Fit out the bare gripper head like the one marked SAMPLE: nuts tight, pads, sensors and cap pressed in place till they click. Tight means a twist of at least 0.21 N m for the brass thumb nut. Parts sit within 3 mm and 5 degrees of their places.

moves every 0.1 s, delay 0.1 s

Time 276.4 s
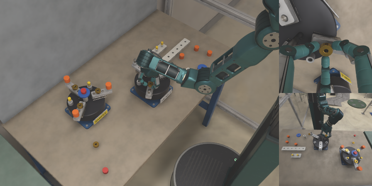C553 R516770470500600500457500410030t500477652i520512653m480512653e571725437

R500500499500470500500
R501500499500458500500
R501500500500452501500
R501500500500452501500t500499501
R500500500500457501500
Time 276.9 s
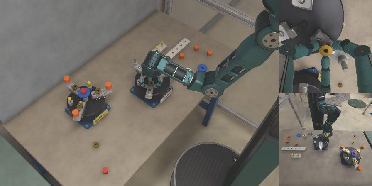C553 R516770470500600500512499401032t500476652i521512653m478512653e580729435

R500500500501474500500t500499500
hold
R500501499500499500500
hold
hold
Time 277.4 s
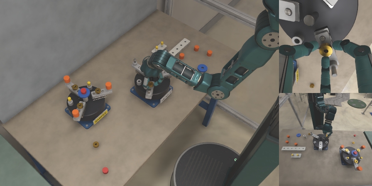C553 R516770469500600500550500414033t500475652i521512653m478512653e585731434

Ri499499500m501499500
Rt500504500i495497500m505497500
hold
Rt500504501i495497500m505497500
Rt500504500i499500499m505497499
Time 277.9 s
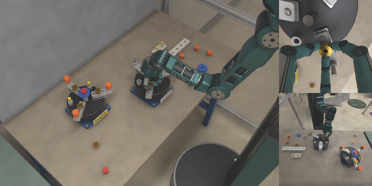C553 R517770469500600500550500413026t500478652i519511653m482510653e586731434

Rt500503499i495497498m505497498
Rt500507496i488493494m511494494
Rt500509495i486492493m512493493
hold
R500499500500508500500
R500499500500521500500t500508497
R500499500500530500500i488493494
